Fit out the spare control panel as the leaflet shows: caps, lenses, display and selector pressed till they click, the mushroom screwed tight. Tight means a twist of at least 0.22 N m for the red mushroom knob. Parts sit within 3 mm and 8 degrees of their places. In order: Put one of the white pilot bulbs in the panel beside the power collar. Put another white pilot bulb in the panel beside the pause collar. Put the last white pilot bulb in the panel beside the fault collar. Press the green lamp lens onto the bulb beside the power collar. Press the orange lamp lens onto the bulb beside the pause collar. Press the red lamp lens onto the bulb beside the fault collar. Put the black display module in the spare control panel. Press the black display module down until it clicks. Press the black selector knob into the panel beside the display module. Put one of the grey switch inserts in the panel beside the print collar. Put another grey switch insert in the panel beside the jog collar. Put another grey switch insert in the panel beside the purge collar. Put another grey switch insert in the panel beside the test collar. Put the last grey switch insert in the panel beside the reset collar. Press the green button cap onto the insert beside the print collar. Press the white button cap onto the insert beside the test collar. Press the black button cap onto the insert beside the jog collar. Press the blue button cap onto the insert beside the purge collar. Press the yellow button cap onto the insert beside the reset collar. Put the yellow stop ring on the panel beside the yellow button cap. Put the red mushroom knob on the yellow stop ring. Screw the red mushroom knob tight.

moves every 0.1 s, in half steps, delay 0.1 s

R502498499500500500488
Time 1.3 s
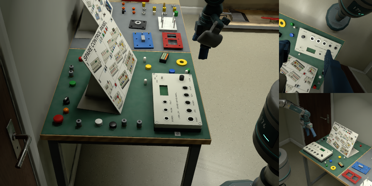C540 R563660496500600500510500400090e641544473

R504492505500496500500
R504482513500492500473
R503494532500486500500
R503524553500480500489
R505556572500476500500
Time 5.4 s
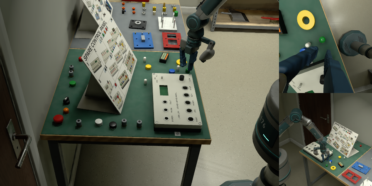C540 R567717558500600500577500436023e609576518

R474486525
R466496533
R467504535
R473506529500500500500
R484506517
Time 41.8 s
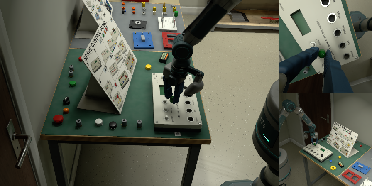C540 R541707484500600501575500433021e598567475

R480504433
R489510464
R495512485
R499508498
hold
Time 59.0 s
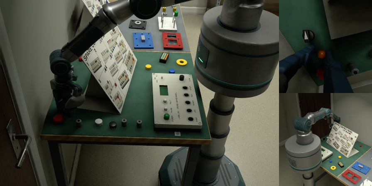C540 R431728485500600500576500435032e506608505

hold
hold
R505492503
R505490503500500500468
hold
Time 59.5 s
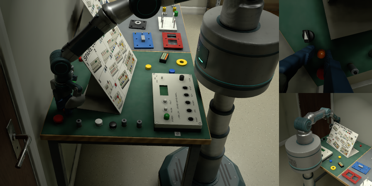C540 R431728485500600500576500435032e506607505

hold
hold
hold
hold
R502482501
R502464501
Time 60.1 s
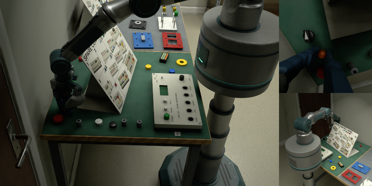C540 R431727485500600500576500435021e506606505

R502434501
R505412503
R504390501
R507382502
R506380500
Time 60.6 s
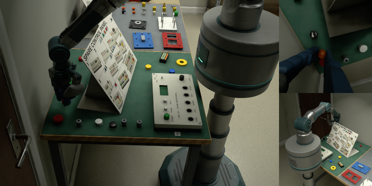C540 R431711485499600500576501435021e506589505

R508380500
R515382493
R528390488
R552418472
R577454458
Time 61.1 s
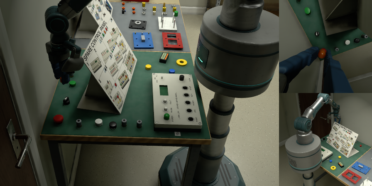C540 R434683484499600500576501435021e511564505

R594496453
R600524457
R603540469
R605542481
R609540494
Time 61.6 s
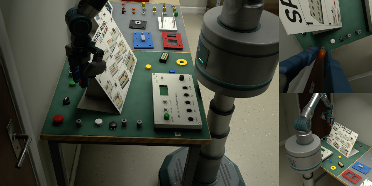C540 R455682473499600501576501435021e520550498

R611534508
R613528520
R611522529
R610520534
R611520536
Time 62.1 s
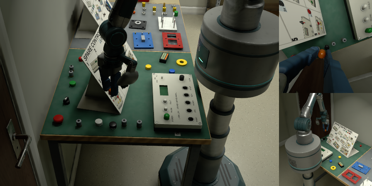C540 R483691475499600500576501435021e526543495

R612522531
R612524527
R613528520
R611532515
R611538508
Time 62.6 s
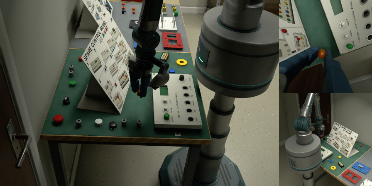C540 R510697481499600500576501435021e530540491

R606540504
R587538503
R563534502
R534526502
R515518502
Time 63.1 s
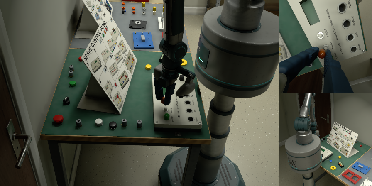C540 R534708482500600501576501435021e532549478

R505508503
hold
R501498502
hold
hold
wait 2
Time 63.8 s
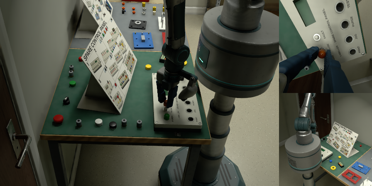C540 R535710482500600500576500435021e531550478

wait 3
R502500501
R504504501
R504508499
R504510499
R502510501
R503510503
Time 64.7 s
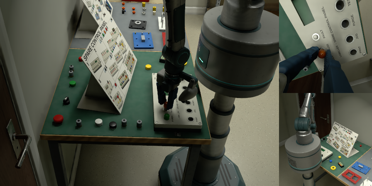C540 R535712481500600500576500435021e531552477

R501510504
R501510502
R501510502
R502510501
R503510503
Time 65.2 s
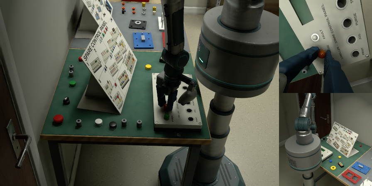C540 R535715481500600500576500435021e529556476

R502508501
hold
R503502503
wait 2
R503498503
R503496503
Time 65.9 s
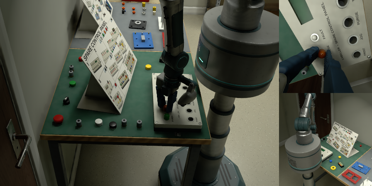C540 R535716481500600500576500435021e529557476

hold
hold
hold
hold
R505496503500500500514
R504496501500500500511
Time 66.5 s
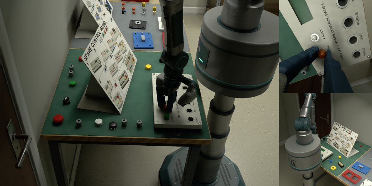C540 R535716481500600500576500435021e529557476

hold
R501498502
hold
hold
hold
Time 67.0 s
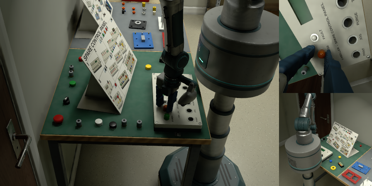C540 R535716481500600500576500435032e529557476

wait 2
R504496501
R504490499
R504474501
R499456504
R486436517500502500500
R469426534
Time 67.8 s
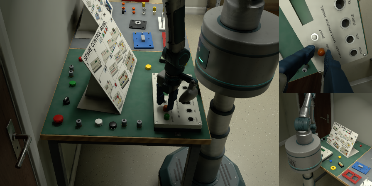C540 R536712481500600500576500435032e531552477

R447428553500502500500
R433438570500502500500
R426442574500504500500
R425442577
R426442574500504500500
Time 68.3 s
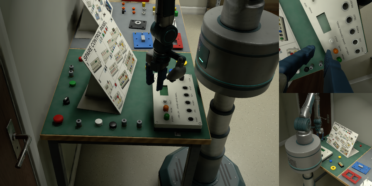C540 R522695494500600500575500434032e530536497

R427440576500504500500
R429438576500504500500
R432436579
R433432576502504501500
R435430576502504501500
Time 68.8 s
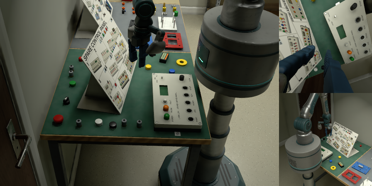C540 R502679516500600499573499432032e534523522

R436430573
R435432576502502499500
R433436576502504499500
R429442578
R425450577501504502500
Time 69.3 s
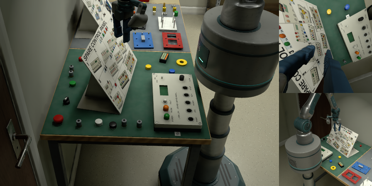C540 R486662535500600500571499429032e538518535

R421458578
R419466579502504499500
R417476579502504499500
R413486578
R413494578501504502500
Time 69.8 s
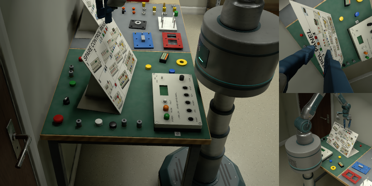C540 R465654555501600499569499427032e532525545

R412504576
R411518573502504501500
R416536569
R423554563501504502500
R438576550
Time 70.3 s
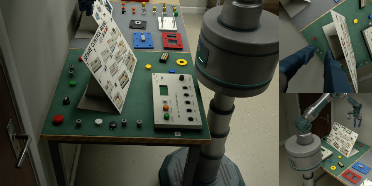C540 R443659574501600500567499425032e519545555

R453594537501504504500
R470608524
R481614514503504503500
R491618505
R494620502501502502500
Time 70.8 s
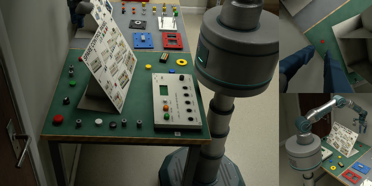C540 R433684583501600500564499423032e509570560

R499620498
R501618498
R503598495
R503574495
R501544496
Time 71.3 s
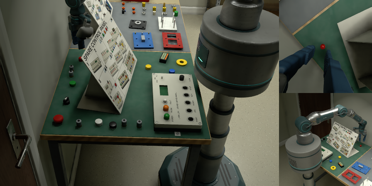C540 R432712583501600500564499423032e506592561

R503526497
R503510497
hold
hold
hold
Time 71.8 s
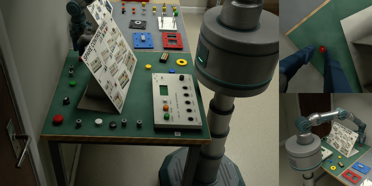C540 R432717583500600500564500423032e506596561

hold
hold
R503496495
hold
R503496495
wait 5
R504512499
R506528498
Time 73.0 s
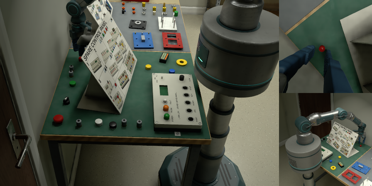C540 R432717583500600500564500423032e506595561

R506538498
R503532497
R502524499
R502518499
R502510501
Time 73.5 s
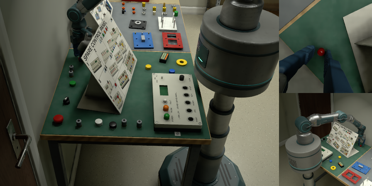C540 R432726583500600500564500423032e506605561

R502504499
hold
hold
hold
R504496499501500502468
hold
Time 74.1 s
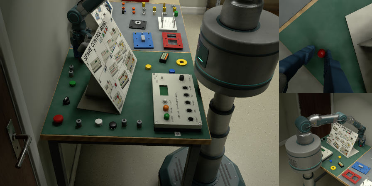C540 R432727583500600500564500423032e506607561

hold
hold
hold
hold
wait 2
R503482497
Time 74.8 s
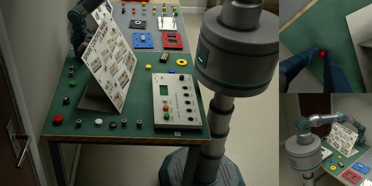C540 R432727583500600500564500423021e506606561

R503464497500502500500
R501432498500510500500
R506408498499518498500
R504386499499524498500
R506378498499526498500
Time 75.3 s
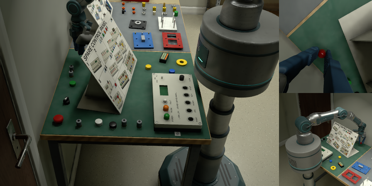C540 R432713583499600500557500418021e506594561

R505374496500528500500
R507374496500528500500
R508376493499528498500
R510376493499528498500
R514376490499530498500
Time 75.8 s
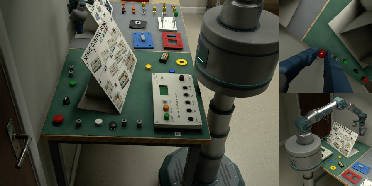C540 R433683582499600500536500407021e510568560

R521378487499530498500
R535384477499528498500
R549394469499528498500
R570416454499528498500
R585440443499528498500
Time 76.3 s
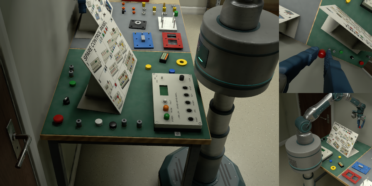C540 R442653576499600500509500400021e522539554

R597470433499528498500
R600492430499530498500
R599512426499530498500
R595524428499528498500
R590538425499528498500
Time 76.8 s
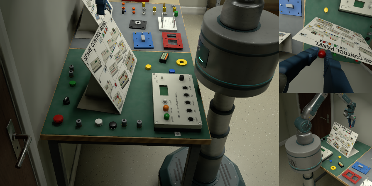C540 R464651561500600500486500401021e533524547

R586546424500528500500
R579554424500528500500
R575560423500528500500
R571566424499528498500
R567568424500528500500
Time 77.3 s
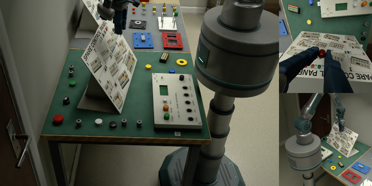C540 R485667540500600501459501409021e535521536

R565570424498528501500
R565570426498528501500
R568568427498530501500
R568566427500528500500
R572564426500528500500
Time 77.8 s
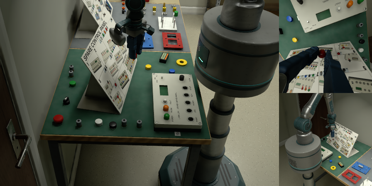C540 R499683523500600500440500420021e529527527

R576560427500528500500
R581556428498530501500
R583554429498530501500
R584556431500530500500
R580554434500528500500
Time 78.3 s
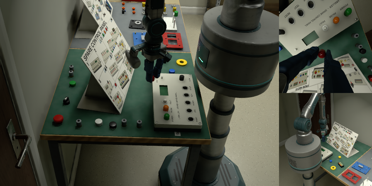C540 R518698505500600500422500438021e524537508

R567546444500522500500
R549538462498516501500
R527528479498510499500
R511520495
R502508501
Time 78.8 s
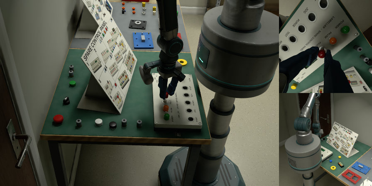C540 R531710493500600500413501450021e524550489

hold
R502498501
hold
hold
hold
hold
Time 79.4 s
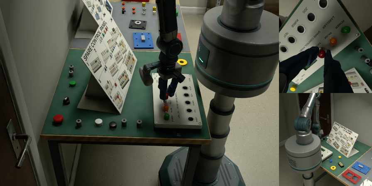C540 R531710493501600500413501450021e524551489

hold
R502498506
hold
hold
R501498504
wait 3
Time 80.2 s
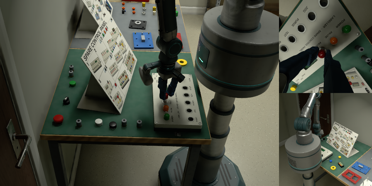C540 R531710494501600500413501450021e523551490

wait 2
R502500501
R502504499
R502508499
R502510501
R502510501
R501510502
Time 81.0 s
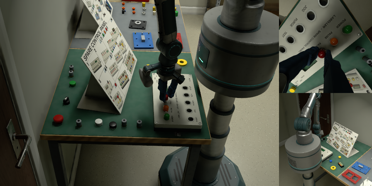C540 R531713494501600500413501450021e522553489

R501510502
R501510504
R502510501
R502510501
R502510501
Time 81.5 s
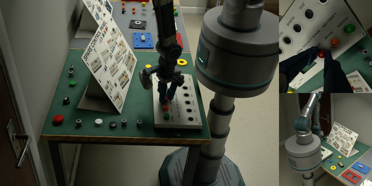C540 R531716494501600500413501450021e521557488

R501506502
hold
R502504501501500502500
hold
hold
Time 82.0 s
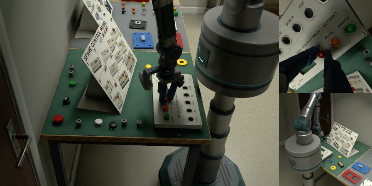C540 R531716494500600500413500450021e521557488

R502500501
R502498501
hold
hold
hold
R502496501
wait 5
R501498502500500500514
R500498500500500500511
hold
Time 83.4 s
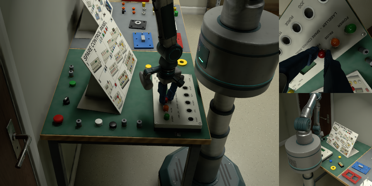C540 R531716494499600500413499450021e521557488

hold
hold
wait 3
R501496502
R498490501
R500474500
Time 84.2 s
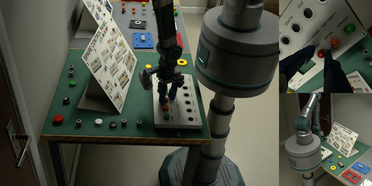C540 R530716494500600500413500450032e521556488

R502458506500502500503
R504448526500508500500
R503452553500516500505
R504470584500522500500
R504490603500526500500
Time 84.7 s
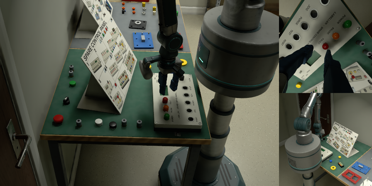C540 R531706503499600500409499459037e522547499

R507504613500526500500
R507508613500524500504
R507508613502524499500
R507508613502526499500
R507508613502526499500
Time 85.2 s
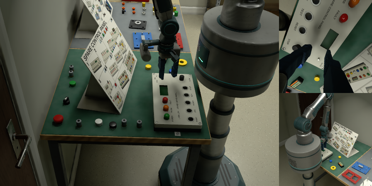C540 R532707531500600499402500480041e513550530

R506510611502524499503
R504510611502524501500
R504510611502526501500
R504508611502526501500
R506508611502526499500
